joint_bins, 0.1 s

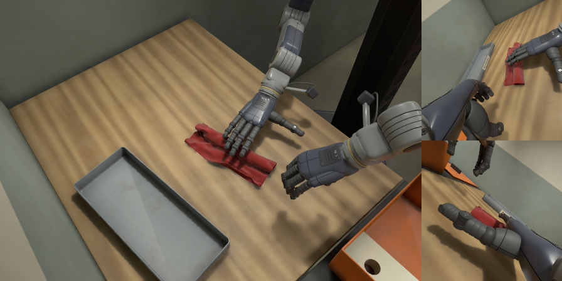R joints 9 15 -46 90 -13 -43 28, 542 25 806, 37 14 -92, 87 29 40, 96, tips 123 19 41, 27 143 97, 4 153 102, -17 145 97, -40 123 85. L joints 50 60 -62 83 67 -75 -20, 569 234 922, 0 0 -100, -78 63 0, 62, tips 15 -9 124, 21 -85 125, 4 -86 125, -12 -86 121, -28 -87 109. Torso joints 553. Base. Camera 927 405 1574, -32 -49 -81, -80 60 -5

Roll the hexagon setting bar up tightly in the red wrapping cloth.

128 126 128 124 125 134 129 255 128 128 128 128 128 128 128 128 128 128 128 128 128 128 128 128 128 128 128 128 128 128 164 128 128 128 128 128 128 128 128 128 128 128 128 128 128 128 128 128 128 128
